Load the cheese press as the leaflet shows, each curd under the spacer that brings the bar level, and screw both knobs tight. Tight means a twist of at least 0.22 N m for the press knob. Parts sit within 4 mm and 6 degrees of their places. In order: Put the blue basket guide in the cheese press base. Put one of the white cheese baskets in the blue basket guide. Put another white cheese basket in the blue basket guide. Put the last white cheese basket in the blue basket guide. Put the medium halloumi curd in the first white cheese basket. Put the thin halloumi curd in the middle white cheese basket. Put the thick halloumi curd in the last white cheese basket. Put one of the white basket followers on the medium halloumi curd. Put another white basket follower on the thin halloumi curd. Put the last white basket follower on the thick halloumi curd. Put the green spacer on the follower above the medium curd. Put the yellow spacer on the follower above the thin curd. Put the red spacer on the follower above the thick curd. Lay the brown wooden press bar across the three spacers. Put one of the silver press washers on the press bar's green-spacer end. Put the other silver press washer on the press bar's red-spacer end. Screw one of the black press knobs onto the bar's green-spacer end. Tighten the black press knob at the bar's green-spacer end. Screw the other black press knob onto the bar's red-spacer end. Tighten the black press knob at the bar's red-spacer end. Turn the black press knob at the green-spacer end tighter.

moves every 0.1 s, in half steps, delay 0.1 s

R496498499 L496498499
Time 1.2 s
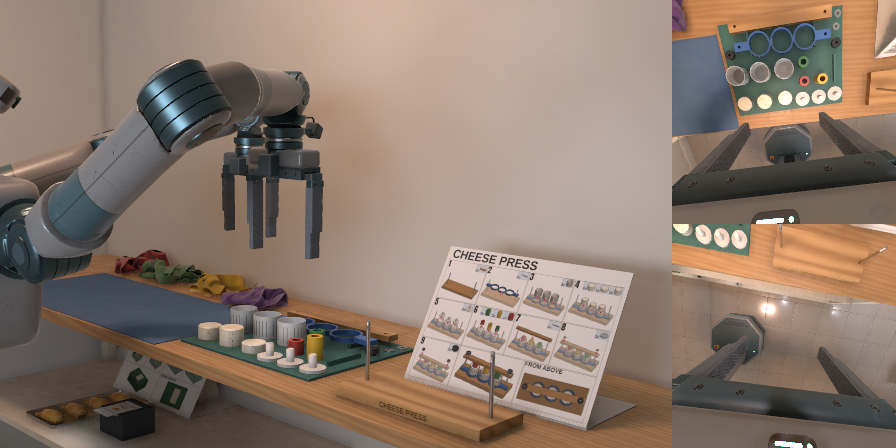C508 R479565648500600500572500431128e449502568 L453576771500600500572500431128e372533785

B501498500
B502493500
B505485499
B507477499
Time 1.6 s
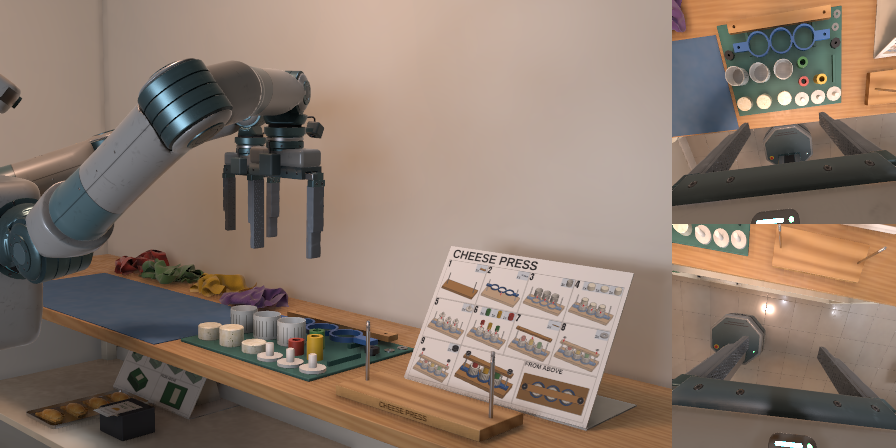C508 R480565648500600500572500431128e450502568 L454575770500600499573500431128e374533785

B510470499
B512463499
B514457498
B515451498
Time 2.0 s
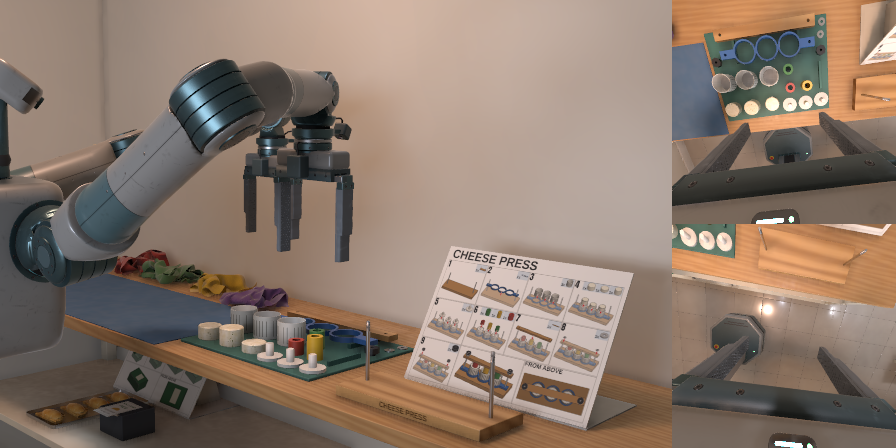C508 R494565641500600500572500431128e461502562 L468576763500600500572500431128e386533779

B517447498
B518442497
R498498500 B519439497
B520436497
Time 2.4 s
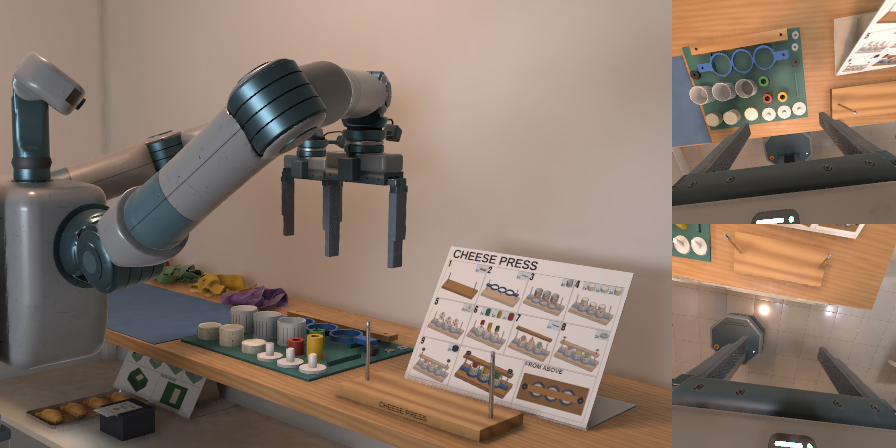C508 R515565628500600500572500430128e482502550 L491575752500600500572500430128e407533768

B521435497
B521434497
B521434498
B521435498
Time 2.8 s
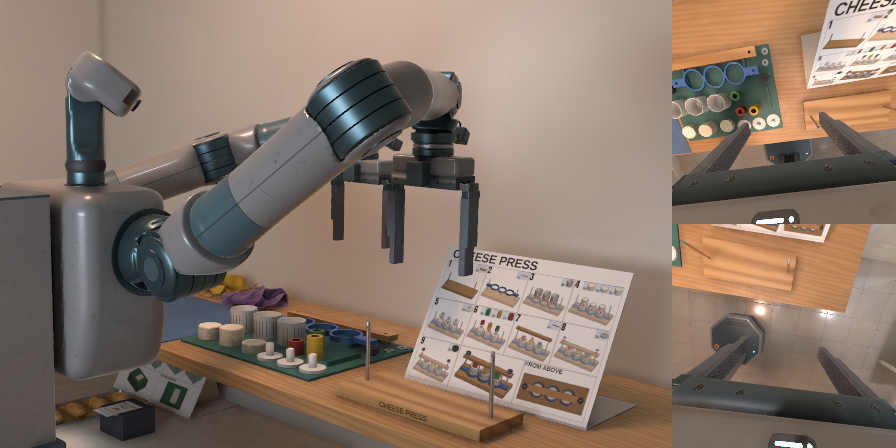C508 R541565614500600500571500430128e507502537 L518576737500600500571500430128e434533755

B521437497
B520439497
B518443497
B516448498
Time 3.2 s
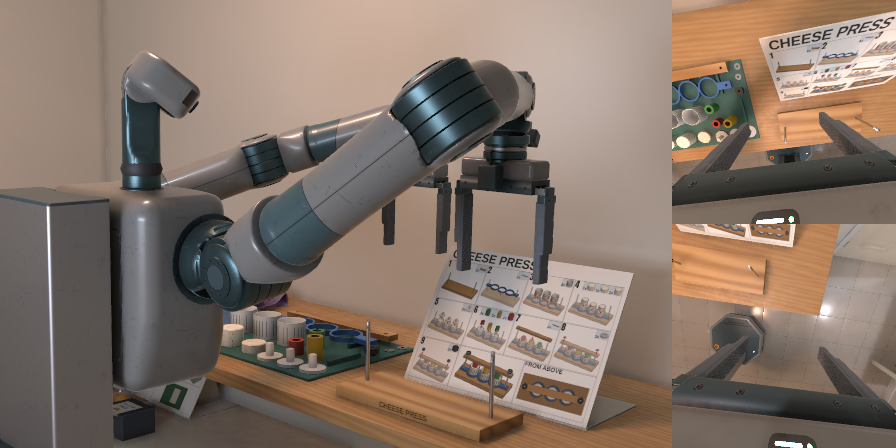C508 R566565600500600500571500429128e531502523 L544576724500600500571500429128e460533742

B515453498
B513458498
B511465498
B509472499
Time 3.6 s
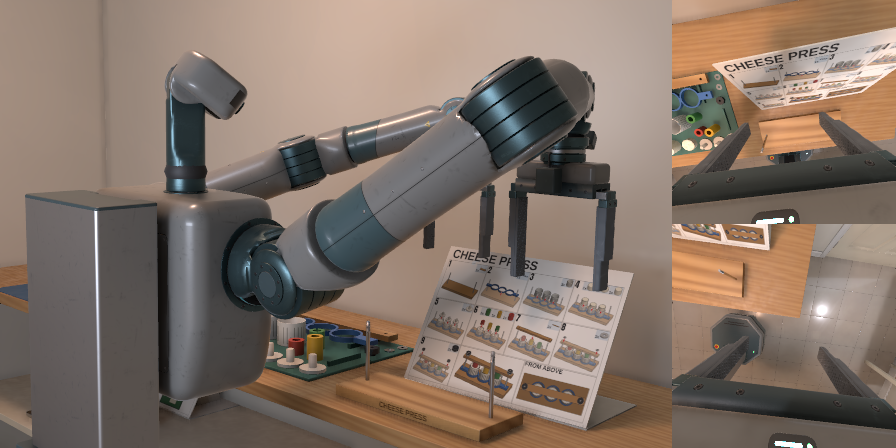C508 R584565590500600500570500429128e550501512 L562576713500600500570500429128e480533732

B507479499
B504487500
B502494500
hold
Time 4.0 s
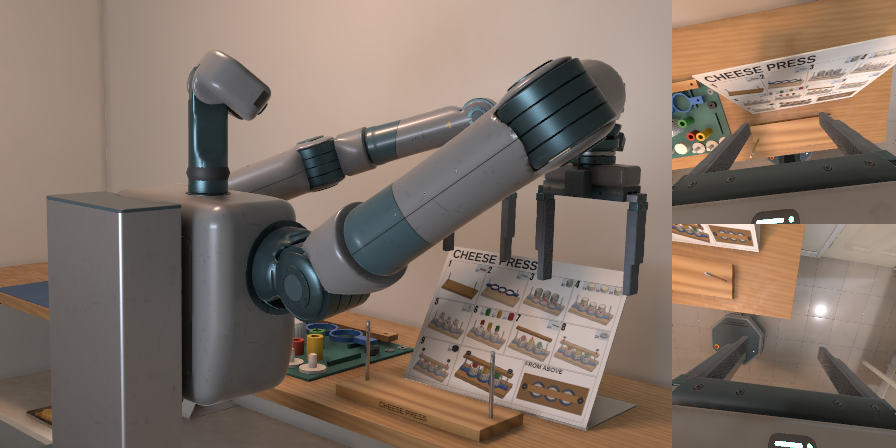C508 R592565586500600500570500429128e558501507 L570576709499600500570500429128e489533727

hold
hold
hold
R499500496 L498496500
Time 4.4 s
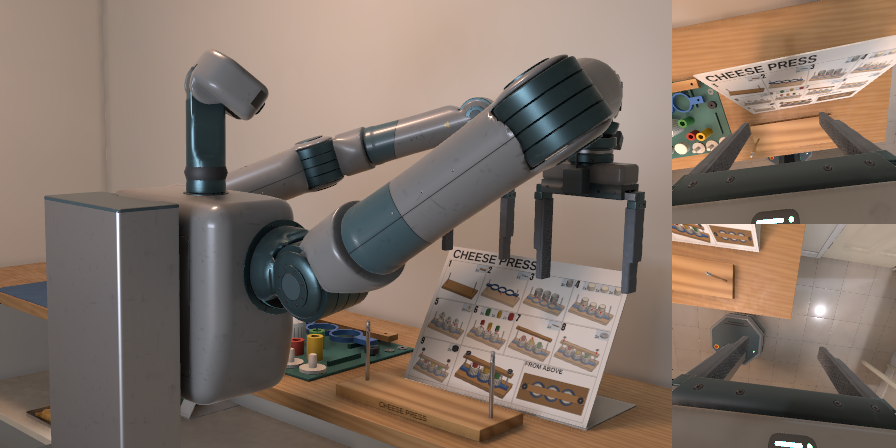C508 R591565586500600500570500429128e559501507 L569575710500600500570500429128e490533727

R493498484 L488478510
R486496471 L474458527
R482496460 L450452553
R481496455 L429462579500500500496
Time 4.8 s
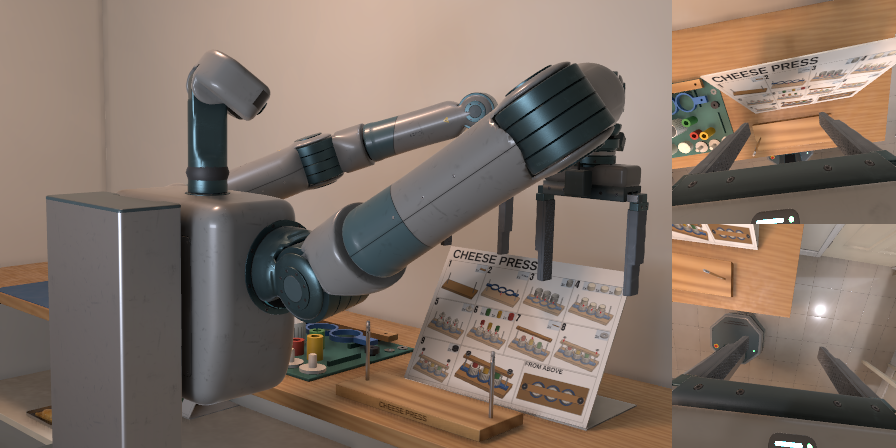C508 R591565583500600500570500428128e558503505 L568572712500600500570500429128e489531727

R484498466 L412486601
R491498482 L406506612
L404524613
L406536612500498500496
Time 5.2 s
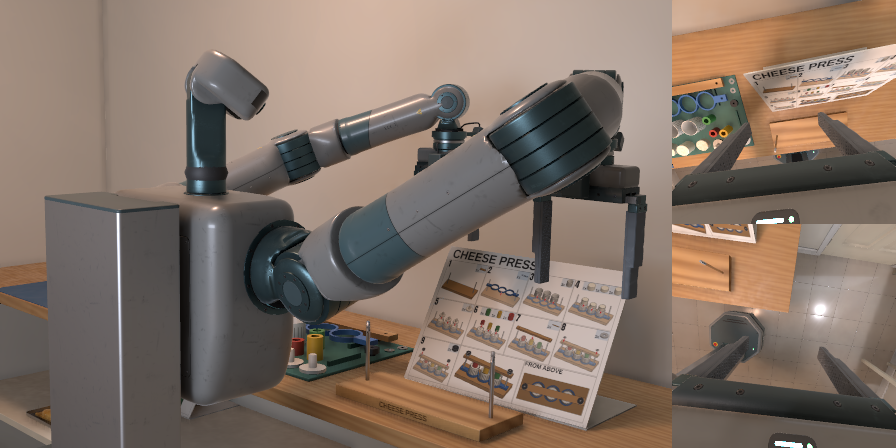C508 R589565578500600500570500429128e556508500 L555570728500600500570500429124e477530738

L407544606
L408548604
L408552602
L410556604
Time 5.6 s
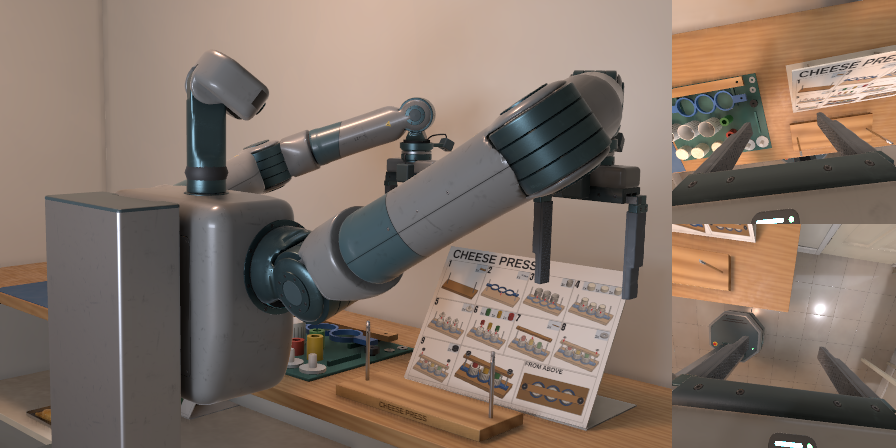C508 R589565578500600500570500429128e556508499 L540577746500600500570500429120e462536750

L411560604
L412564603500498502503
L412564601
L413566599500498500497
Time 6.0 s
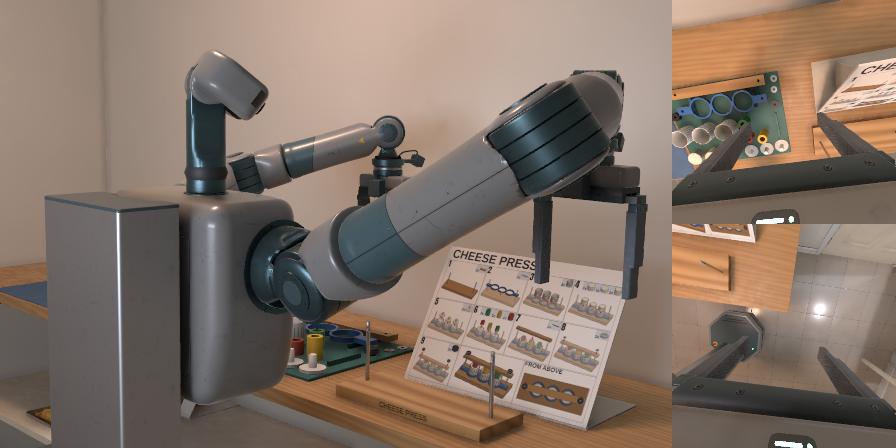C508 R589565578500600500570500429128e556508499 L526587763500600500571500429123e447543758

L413566599
L413570599
L415570599
R496498499 L417574597
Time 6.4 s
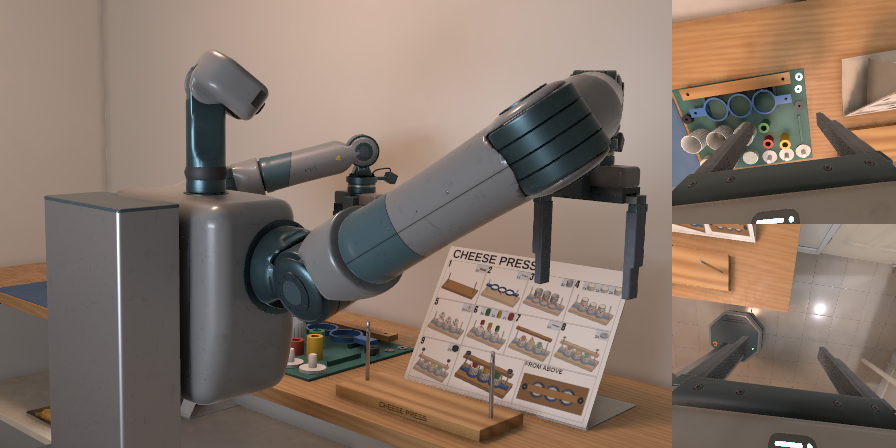C508 R589565578500600500570500429128e556508499 L513598779500600499571499430119e433550762

L417576597
L420578594
L425580587
L434582574
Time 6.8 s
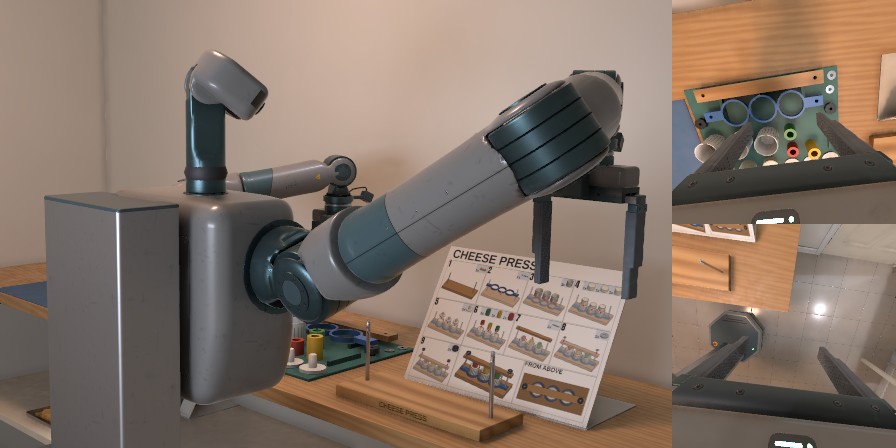C508 R589565578500600500570500429128e556508499 L500611795500600499571499430119e423557764

L452576554
L469566532
L485546513
L493526505
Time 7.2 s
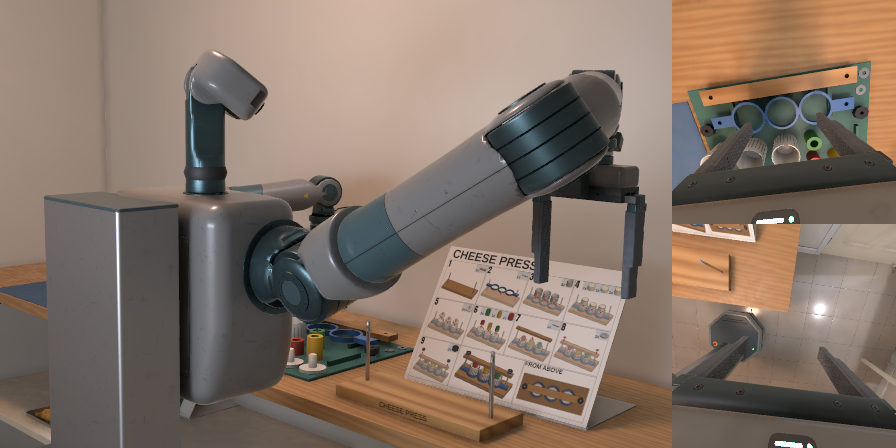C508 R589565578500600500570500429128e556508499 L493623804500600499571499430119e418562765

hold
L498502498
hold
hold
hold
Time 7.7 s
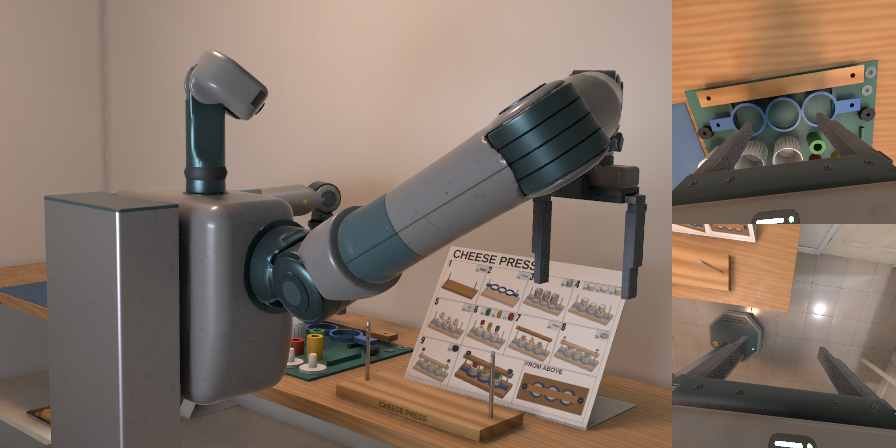C508 R589565578500600500570500429128e556508499 L493626804500600500571500430119e417564765

L500508500500498500500
L500524502
L500544502
L500558502
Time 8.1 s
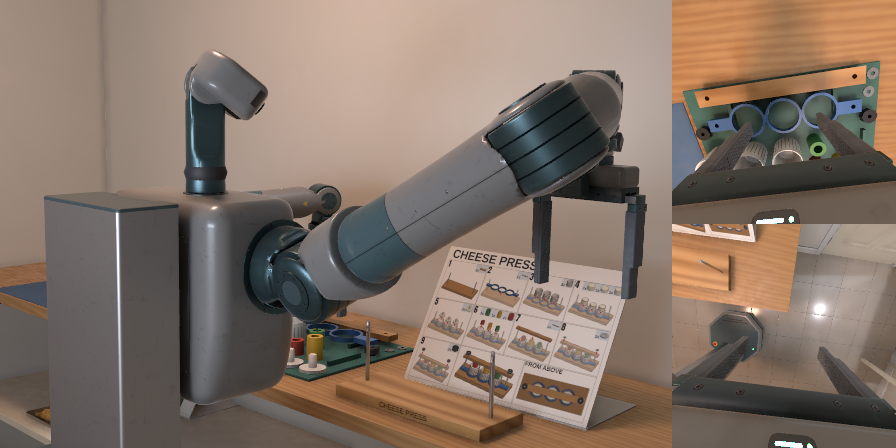C508 R589565578500600500570500429128e556508500 L493628804500600500572500430119e417565765

L498560500
L498550500
L498536498
L498520500
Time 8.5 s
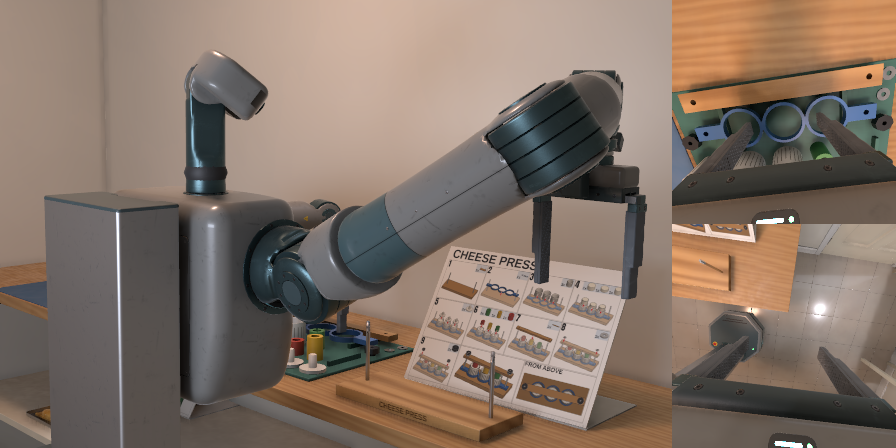C508 R589565578500600500570500429128e556508500 L493638805500600499572500430119e418569764

L498508500500500500468
L498502500
hold
hold
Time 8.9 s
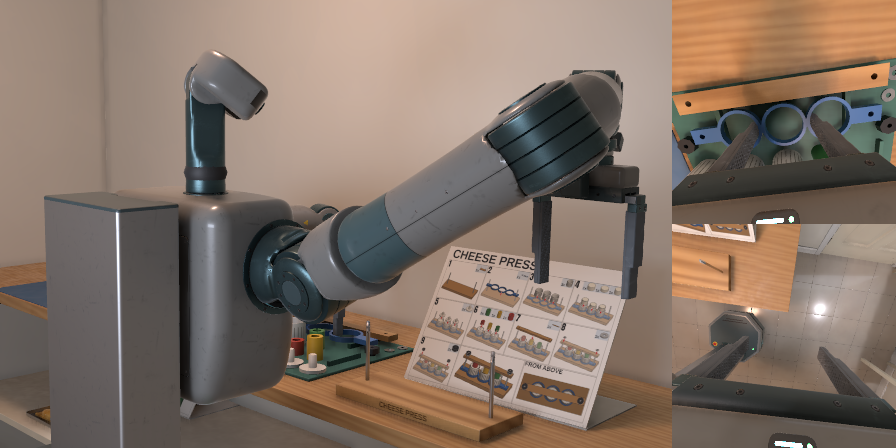C508 R589565578500600500570500429128e556508499 L493639805500600499572500430094e418570764

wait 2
L498490498500500500490
L498468498
L505440487
L515418464
L527410436
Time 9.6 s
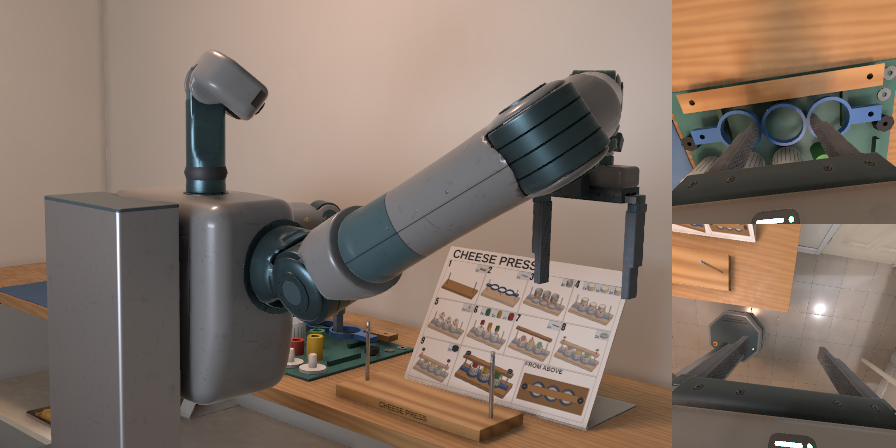C508 R589565578500600500570500429128e556508500 L493636804500600499572500431094e418569764

L536414411
L545422397500502500500
L549430388
L552434384
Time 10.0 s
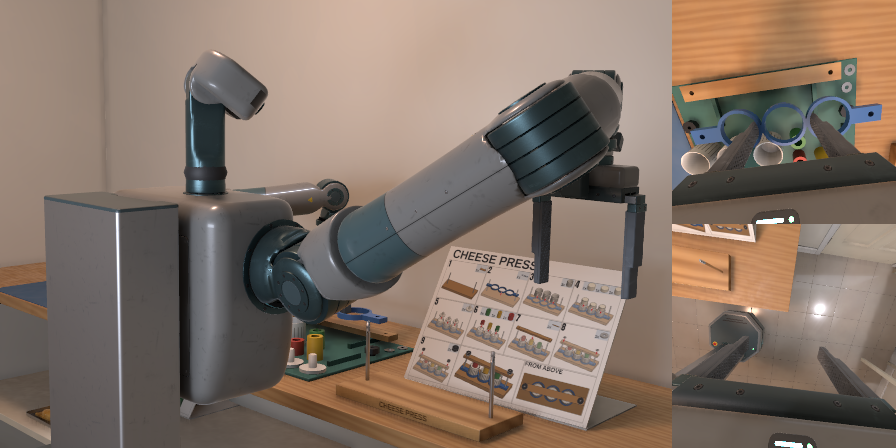C508 R589565578500600500570500429128e556508499 L498622792500600500572500430094e418563765

L551438382498502500500
L551440382
L551444382498504500500
L551446380
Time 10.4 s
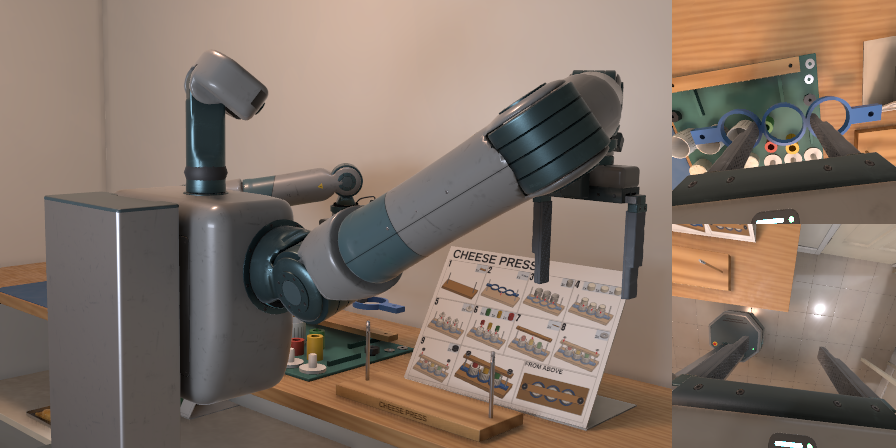C508 R589565578500600500570500429128e556508500 L507612773500600501571500430094e424559764

L553446380
L553448378498502500500
L553450380
L553452378498504500500
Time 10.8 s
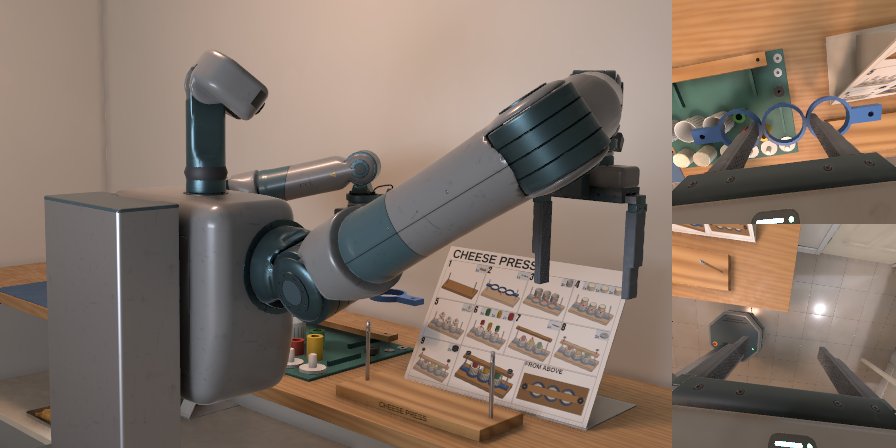C508 R589565578500600500570500429128e556508500 L516603754500600500570500429094e433556763

L551454378
L551458378
L553460378500502500500
L554464376
